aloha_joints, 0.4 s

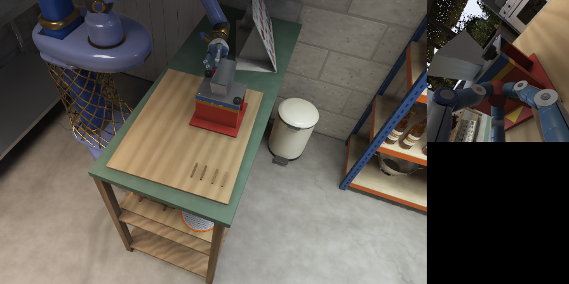R joints -35 60 -7 92 -71 87 -36, 557 5 134, 27 -96 -10, -15 6 -99, 15, tips 0 -15 145, 12 8 146, -15 9 146. Torso joints 530. Base. Camera 875 -946 938, -18 59 -79, 93 37 6
[-0.604, 1.049, -0.115, 1.607, -1.237, 1.522, -0.624, 0.11, 0.000, -0.015, 0.145, 0.012, 0.008, 0.146, -0.015, 0.009, 0.146, 0.530, 0.000, 0.000, 0.000]

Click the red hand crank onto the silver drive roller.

[-0.563, 1.206, -0.149, 1.294, -1.271, 1.552, -0.793, 0.00, -0.001, 0.003, 0.135, -0.014, -0.006, 0.127, 0.013, -0.006, 0.127, 0.530, 0.000, 0.000, 0.000]
